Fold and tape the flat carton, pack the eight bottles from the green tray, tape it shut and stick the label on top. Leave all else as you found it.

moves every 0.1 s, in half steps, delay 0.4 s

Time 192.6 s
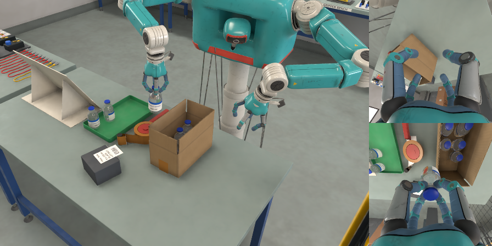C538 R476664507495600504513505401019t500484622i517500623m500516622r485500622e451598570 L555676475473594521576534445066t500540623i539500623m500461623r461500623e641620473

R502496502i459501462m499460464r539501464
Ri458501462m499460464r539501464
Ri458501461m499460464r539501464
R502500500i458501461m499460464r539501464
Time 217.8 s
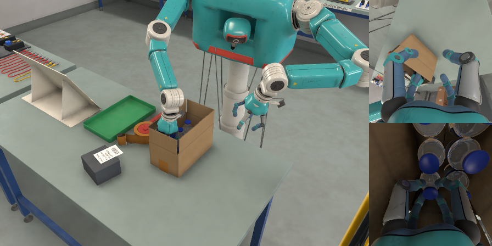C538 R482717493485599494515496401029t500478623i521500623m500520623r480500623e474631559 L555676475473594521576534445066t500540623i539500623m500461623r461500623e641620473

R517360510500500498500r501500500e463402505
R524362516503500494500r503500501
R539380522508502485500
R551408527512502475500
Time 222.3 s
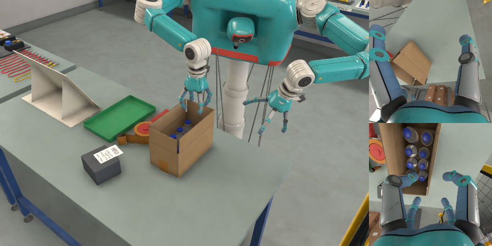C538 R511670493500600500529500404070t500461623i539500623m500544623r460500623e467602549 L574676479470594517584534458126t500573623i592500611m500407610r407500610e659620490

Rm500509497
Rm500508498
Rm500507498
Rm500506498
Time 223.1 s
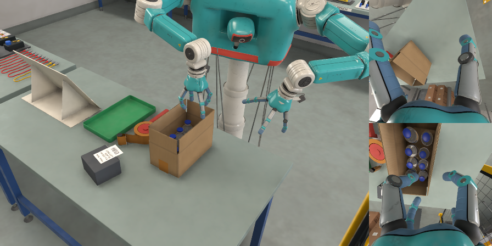C538 R511670493500600500529500404109t500461623i540500623m500583616r460500623e467602549 L574676479470594517584534458126t500573623i598500607m500402607r402500606e659620490

R462500470483434508500 L446496551493456495500
R450502465480420511500 L433496561490446497500
R448502464482416516500e483498508 L431496561490444499500
R453502463483416520500e485498508 L435496562490444503500
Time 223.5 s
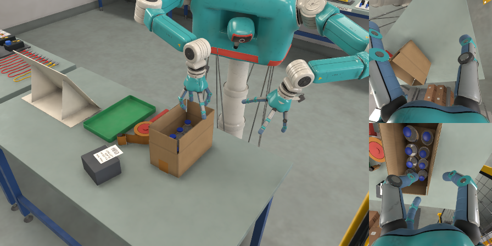C538 R510670492500600500531500405117t500461623i539500623m500591612r460500623e467602549 L574676479470594516584534459126t500573623i598500607m500402607r402500606e659620490

R453502463483418524500e485498508 L435498562491444505500
R450504465484420528500e484498510 L433498561491444507500
R451500463484420530500 L433496561491444509500
R451500463485420532500 L435498562490444511500
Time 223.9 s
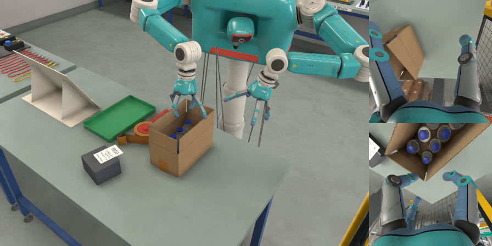C538 R499670483495598483582495443118t500461623i540500623m500592612r460500623e463603551 L559676492470595496595530495126t500573623i598500607m500402607r402500606e649624487

R452504465487422537500 L435498562490444513500
R453504463488422541500 L435498562490444517500
R453502463490424543500e495498503 L433498561489446519500e385526542
R452502465490428545500 L435498562489450521500e385494540
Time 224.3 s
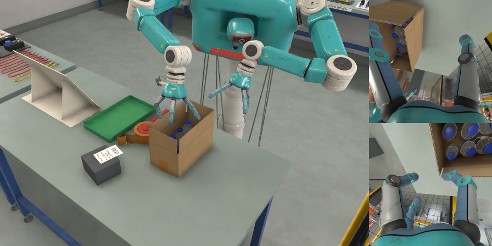C538 R490671475490594469599508493118t500461623i540500623m500592612r460500623e460602553 L546676503470593478590535527126t500573623i598500607m500402607r402500606e628632486

R453500463489430549500 L435498562489450523500e385472542
R454502465491434549500 L437500558490452525500e394470548
R460502470494442546500 L444500553491460523500e410474552
R475500480496462532500 L465498535494474517500e442480536
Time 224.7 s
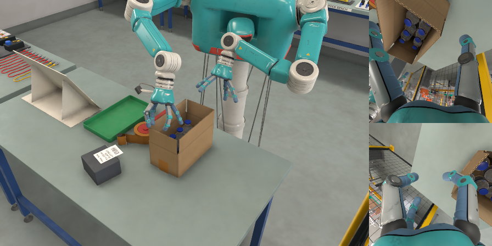C538 R477673466485587452576541551118t500461623i540500623m500592612r460500623e458603554 L529676517473586457564550559126t500573623i598500607m500402607r402500606e602640493

R491498493498484516500 L486496516497488510500e473484516
R498498498499494506500 L497498506
hold
L502498502
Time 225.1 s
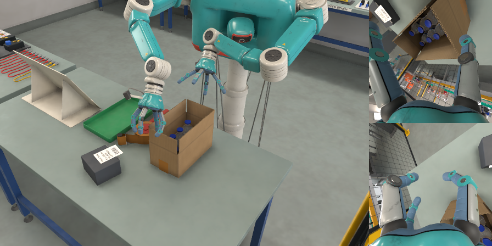C538 R468673458482578440528563572118t500461623i540500623m500592612r460500623e457604554 L516676528475578442533563570126t500573623i598500607m500402607r402500606e579634504

hold
R502500502 L502502500
R503524505500502500500 L499526496e496490497
R503552506 L495550493e496494499
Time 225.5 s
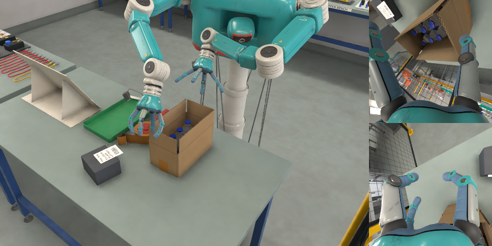C538 R467674457481577438522564573118t500461623i540500623m500592612r460500623e458604554 L515676529475576440529565571126t500573623i598500607m500402607r402500606e575632506

R503562506 L491558489e501510504
R505556509 L491556489
R514534516 L490536484500502500500
R519514525 L485514480
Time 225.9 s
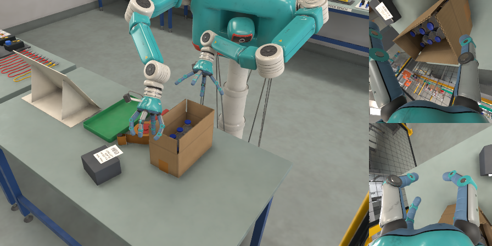C538 R467678458481577439523564573118t500461623i540500623m500592612r460500623e458606554 L515680528475576440529565571126t500573623i598500607m500402607r402500606e575631506

R518500529 L481502475
R520498529 L479498475
R521502525502502498500 L479500475t500499500
R521508523506500499500m500502499 L479504475t500499500
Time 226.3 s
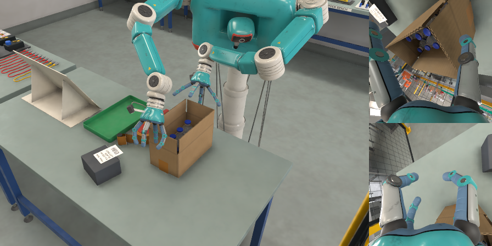C538 R469688460481577439523564573118t500461623i540500623m500592612r460500623e460613553 L513690524475576441529564571126t500573623i598500607m500402607r402500606e576634506

R521516523510500497500m500504496 L480508473500500500500
R520524519513500494500m500509493 L480514473502498500500
R520530517515500494500m500510492 L481520475504498501500
R516532514515500494500m500512491 L485524478506498501500
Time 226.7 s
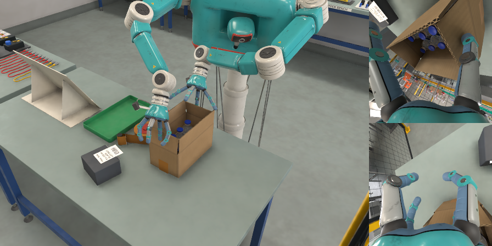C538 R472689465481577439523564573116t500461623i540500623m500590613r460500623e457612555 L509691520475577441530564571126t500576622i598500607m500402607r402500606e576634506

R514536512515502494500m500514490 L487526480508498499500
R511538510515502494500m500515489 L488528482508498497500
R509540509513500494500m500515488 L490530486508498499500
R507536507511500495500 L491530489506502499500
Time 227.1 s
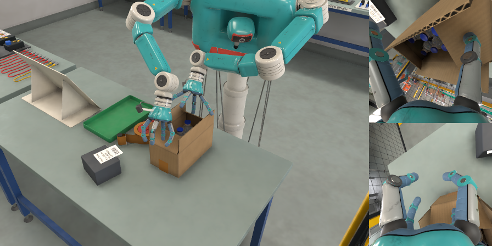C538 R475692468482582445524557578110t500461623i540500623m500584617r460500623e458612554 L505694515477579443531561573126t500579620i598500607m500402607r402500606e576634506

R503524505m500504496 L488520498504518499500
Rm500503497 L485516504502532500500r501500501
L483510508502540502500
L483508508501544504500r503500503
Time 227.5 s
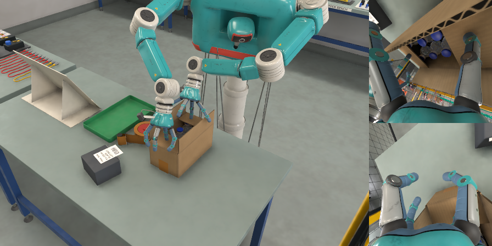C538 R477700470486588455526548584119t500461623i540500623m500594611r460500623e462617553 L503700511479584450532554578126t500579620i598500607m500402607r402500606e577636507

L482508510499544504500r504500504
L481508509499546504500r506500505
L480510511502546502500
L482510514504544499500e501488492
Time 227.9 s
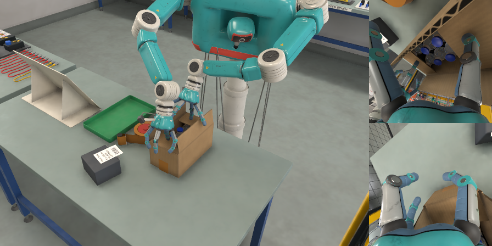C538 R478703470486589457527545585124t500461623i540500623m500598607r460500623e463619552 L499701513470587461551549570126t500576621i598500607m500402607r401500605e578636505

L482512512506542499500
L484512512510540499500
L486510510514538500500
L488510510514536502500
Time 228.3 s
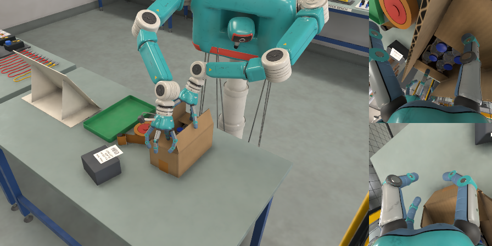C538 R478703470486589457527545585124t500461623i540500623m500598607r460500623e463619552 L496702515460588474571548552126t500576621i598500607m500402607r403500607e581634502

L489508509511526506500r502500502
Rm500501499 L493506507507514505500r503500503
L495504505r505500504
hold
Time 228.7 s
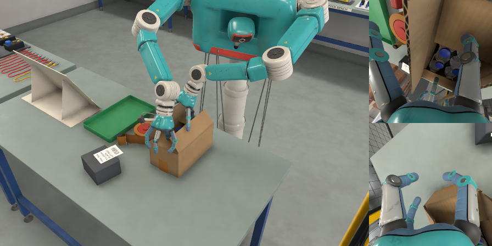C538 R478703470486589457527545585124t500461623i540500623m500599606r460500623e463619552 L494703518458590492583542536126t500575622i598500607m500402607r401500605e581632501

hold
Lr506500505
hold
R500486500
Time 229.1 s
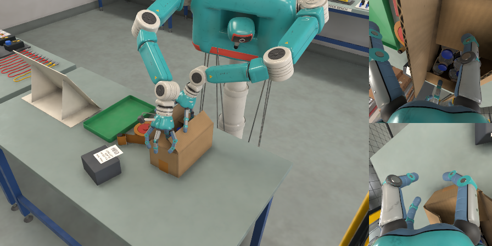C538 R478703470486589457527545585124t500461623i540500623m500599606r460500623e463619552 L493704518457590498585541532126t500576621i598500607m500402607r400500604e582632500

R502458498
R505436495
R507434493e494454499
R516448486
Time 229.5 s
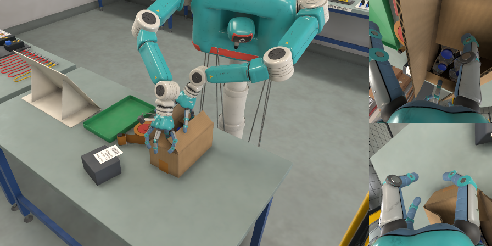C538 R478703470486589457527545585124t500461623i540500623m500599606r460500623e463619552 L493704518457590498585541532126t500576622i598500607m500402607r401500605e582632500

R530470476
R541492469
R538506471498500498500
R525518481495500493500
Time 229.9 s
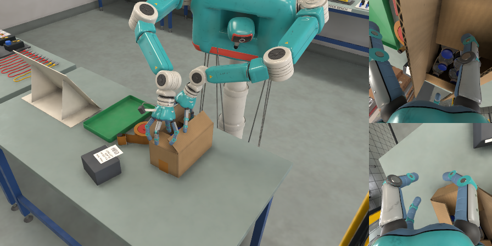C538 R480690469486589456527546585125t500461623i540500623m500599606r460500623e461612552 L493704518457590498585541532126t500576622i598500607m500402607r401500605e582632500

R502528500491500491500
R486530510491500489500 L499500510500500502500
R482526512493500489500 L504490515494486501500
R486520510493500493500 L509480519488474500500r501500500
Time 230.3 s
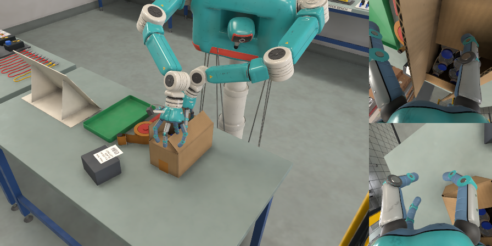C538 R488689463488589456527546585125t500461623i540500623m500599606r460500623e469613548 L493704518457590498585541532126t500575622i598500607m500402607r401500605e582632500

R488520512495500495500 L513472520484466500500r498500498e483486508
R490518513495498495500 L518474517484462498500
R490520511492498497500 L523486507491462493500
R491520509492500497500 L529498498496462487500r497500498
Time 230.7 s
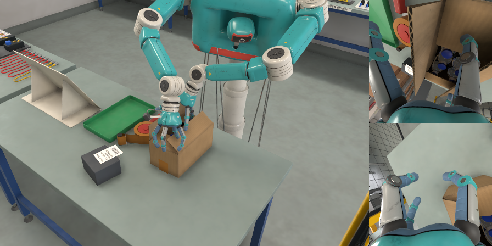C538 R486695463494587451532548582126t500461623i540500623m500601604r460500623e466617550 L494702519457590491583543536126t500574622i598500607m500402607r405500609e581631500

R493520507494498497500 L531504494498462484500
R493520507494498499500 L532506490500466486500
R493518507494500499500 L534506487498470488500
R495512505 L535504483497480492500
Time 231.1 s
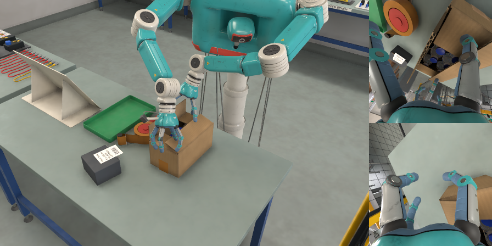C538 R484698465498586449534549580125t500461623i540500623m500600605r460500623e462619553 L498698521466590472572544554126t500574622i598500607m500402607r404500608e578630503

R495508503496498501500 L533500480499492496500e521494481
L534496476501498496500e524488475
L534494476501500494500
L532494476501500492500
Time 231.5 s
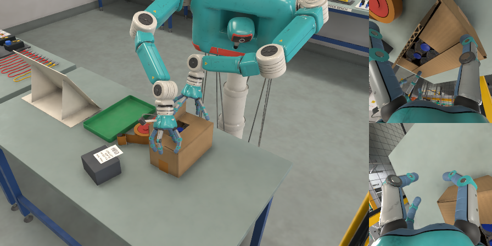C538 R484700466501585447536550579126t500461623i540500623m500600605r460500623e461621554 L506700518483592465561538570126t500574622i598500607m500402607r402500606e576631505

L532494476499500490500i499500501
L532496474500498488500i498500502
L534500474500498486500i496500503
L532506474500498484500i494500505
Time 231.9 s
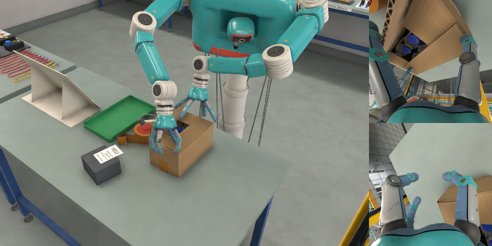C538 R484700466502584446536550579126t500461623i540500623m500600605r460500623e460621555 L512700514486593465560536571126t500574622i599500606m500402607r402500607e581630500

L532512474501498482500
L530518476499496482500i494500505
L527526480499496480500
L523532483499496480500
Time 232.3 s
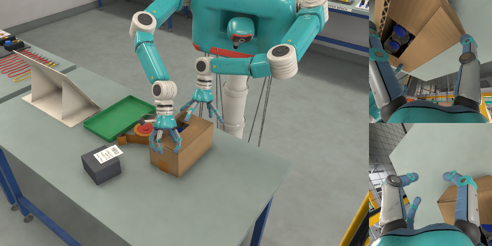C538 R484700466502584446536550579126t500461623i540500623m500600605r460500623e460621555 L519699509495594465563530572126t500574622i599500605m500402607r402500607e584628497

L516536486497496479500
L512532490496496483500
L507518495497498490500
Li493500506
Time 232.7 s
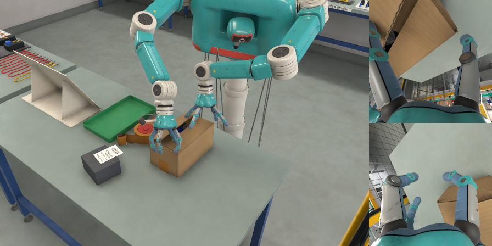C538 R484700466501584446536550579125t500461623i540500623m500600605r460500623e460621555 L524703505507594467564521573126t500574622i600500605m500402607r402500607e584629497

hold
hold
R509474491505498511500t500502501i497500500m500464519r503500500e518476484 L498474502495502503500t500493501i464500519m500533517r534500517e497480494
R523442483510498518500m500461519e534454471 L491438507494504511500t500487501i461500519m500537517r537500517
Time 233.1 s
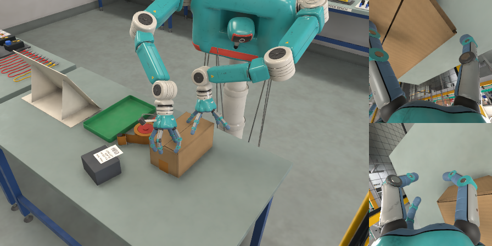C538 R484700466501584446536550579125t500461623i540500623m500600605r460500623e460621555 L525707504513594467564517574126t500574622i600500605m500402607r402500607e582631500

R523416479507498519500t500502500m500466514 L489418509494504515500
R515410492508500515500m500482503 L490416511496504512500t500493500i479500505m500519503r518500503
R501406510507506507500m500487500 L488420512499510506500t500496500i486500501m500513501r513500501
R490418529504516499500m500488500 L491434509502520498500i489500500m500505500r510500500
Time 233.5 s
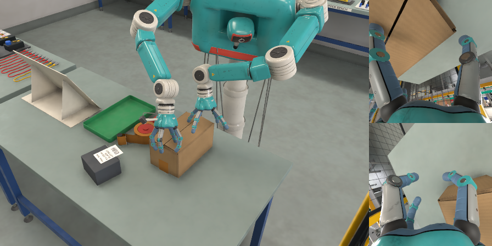C538 R485697465498586449534548581110t500462623i538500623m500585616r461500623e462620553 L524703505509594467565520574126t500570623i586500615m500417617r417500617e583630498

R485442552502534486500m500488500 L497452504506542489500t500498500i496500500m500505500r504500500
R484464572501552476500m500488500e447458535 L502468500509564479500t500498500i497500500m500504500r503500500
R480478586502564472500m500488500e446462541 L504478501512576475500t500495500
R479486592502568470500i499500500m500496500r501500500 L504484501512580475500t500500501i493500500m500506500r507500500
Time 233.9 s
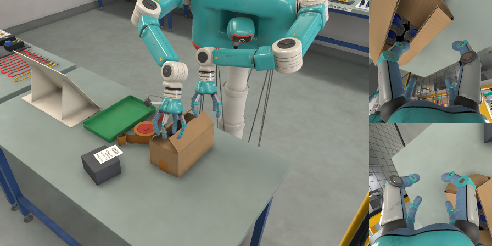C538 R486678465490588454533546582079t500463623i537500623m500556623r463500623e464607550 L522686506500594466567525569102t500559624i556500623m500444623r444500624e585621494

R481488590500568472500t500506499i491500498m500495499r509500498 L506484501511582479500t500486500i475500497m500525497r525500497
R481488592500570472500t500500501i500500499m500495500r500500499 L506484499513584480500t500497499i498500500m500502500r501500500
R479488592500570472500t500499500i502500500m500495500r498500500 L504484499513586482500t500498499i507500500m500493500r493500500e513478492
R479488592502568474500 L504486499512584486500
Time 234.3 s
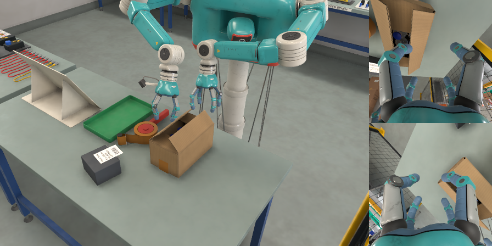C538 R483672478488590459565538566067t500463623i537500623m500544623r463500623e453597558 L522680506499596472592512537095t500556624i553500623m500448623r448500623e587614492

R479488592501570476500 L506486499512584488500
R481488590501570476500 L506484499512586490500t500501500r497500500
R481488590501570476500e465488562 L504484499511586491500
R479488590501570478500 L504484501511586493500
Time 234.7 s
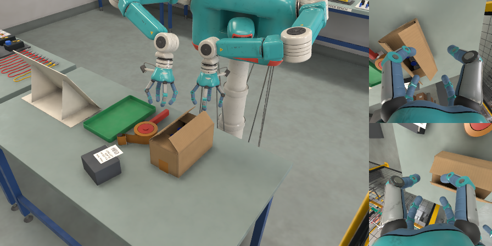C538 R478670501488593465597518517060t500464623i535500623m500538623r465500623e442594569 L523677506499599483595495468085t500551623i547500623m500453623r453500623e589609490

R480488586501568482500 L504484499511582495500
R483490576500562484500 L506486499509572495500
R491492551501542490500 L504492501506548497500
R496494526501520494500 L502496502504524501500
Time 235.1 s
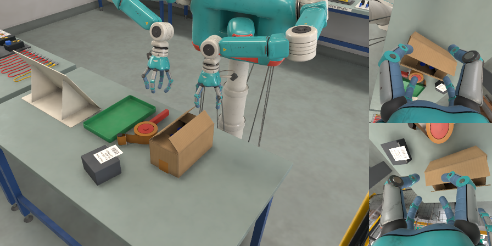C538 R473667521489595472594501465060t500464623i536500623m500537623r463500623e433592583 L524674506499600493556495417090t500552623i551500623m500449623r449500623e592607489

hold
R500498502 L502498500
hold
hold
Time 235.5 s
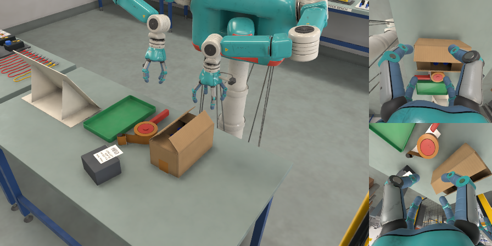C538 R470666534488596476574492433060t500464623i536500623m500537623r463500623e428591595 L525672506500600500515500401090t500552623i551500623m500449623r449500623e594607488

hold
Re495518503
Re491544507
Re488556510
Re493558509
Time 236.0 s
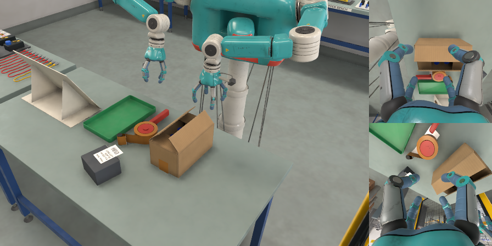C538 R470666535489597476573492432060t500464623i536500623m500537623r463500623e427591596 L525672505500600500513500401090t500552623i551500623m500449623r449500623e594607488

Re495560507 Le496494501
hold
Re501558504
Re503582506 L502498502
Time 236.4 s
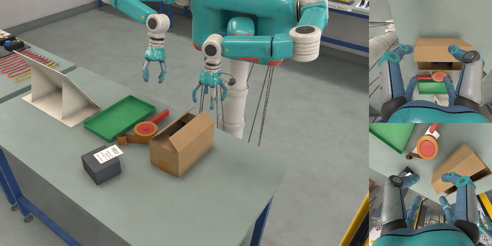C538 R470666535489597476573492432060t500464623i536500623m500537623r463500623e426598597 L525672505499600500513500401090t500552623i551500623m500449623r449500623e594607488

Re507576505
Re512568502
Re514568502
Re514556500
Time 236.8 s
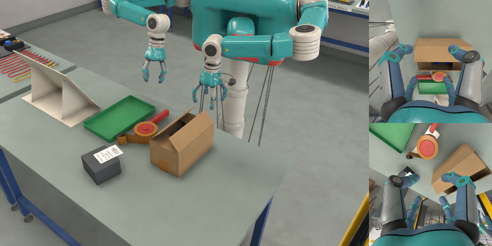C538 R470666535489597477573492432060t500464623i536500623m500537623r463500623e425610599 L525673505500600500513500401090t500552623i551500623m500449623r449500623e594606488

hold
hold
hold
hold
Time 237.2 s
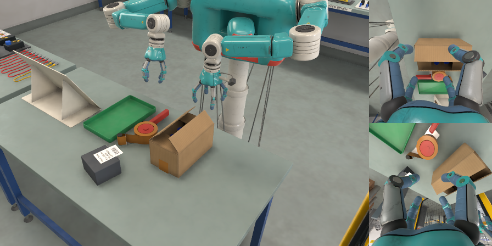C538 R470666535489597476573492432060t500464623i536500623m500537623r463500623e427626600 L525672505500600500513500401090t500552623i551500623m500449623r449500623e594606488

R502540531496518499500
R502582557494538497500
R503598567492544497500
R503598567490542497500
R503596565489542494500
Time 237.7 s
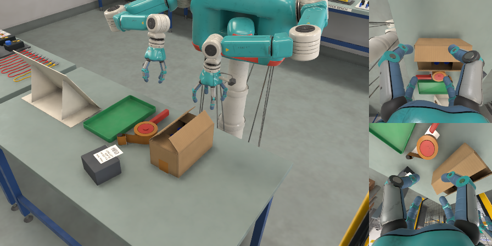C538 R470666535489597476573492432060t500464623i536500623m500537623r463500623e428629600 L525672505500600500513500401090t500552623i551500623m500449623r449500623e594606488

R503594563489542494500
R501592563490542497500
R502582555490536497500
R503552537494524497500
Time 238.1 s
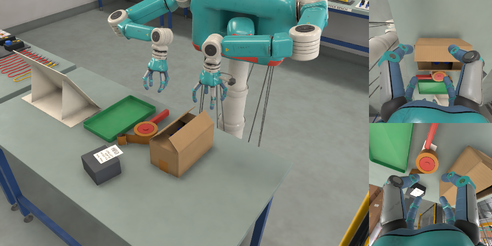C538 R470683546485596475553487416060t500464623i536500623m500537623r463500623e429640614 L525672505500600500513500401090t500552623i551500623m500449623r449500623e594606488

R501522518498510500500
R499506504498502500500
hold
R500498502
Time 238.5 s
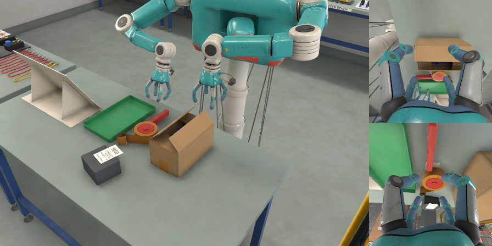C538 R471706560480594473521477405060t500464623i536500623m500537623r463500623e435651630 L525672505500600500513500401090t500552623i551500623m500449623r449500623e594606488

hold
R500502502t500504500i496500500m500496500r504500500
R499534496i495500500m500495500r505500500
R495568489t500504500r505500500
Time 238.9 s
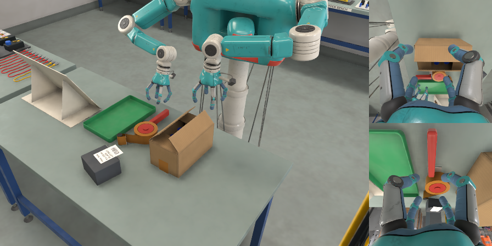C538 R471710562479594473516476404060t500464623i536500623m500537623r463500623e436652633 L525672505500600500513500401090t500552623i551500623m500449623r449500623e594606488

R493576489t500504500i496500500m500495500r504500500
R493570489t500508498i488500497m500488497r512500497
R494558487t500502500i498500500m500498500r502500500
R492550487t500510497i486500495m500486495r514500495
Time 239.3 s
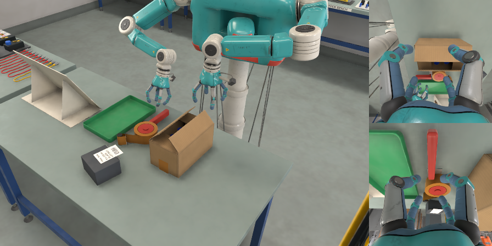C538 R470715562479594473516476404053t500467623i533500623m500533623r467500623e437653633 L525672505500600500513500401090t500552623i551500623m500449623r449500623e594606488

R488540486t500498501i504500501m500504501r496500501
R488532486i505500502
R488526484t500494502i508500503m500508503r492500503
R488518484500500500500i504500501
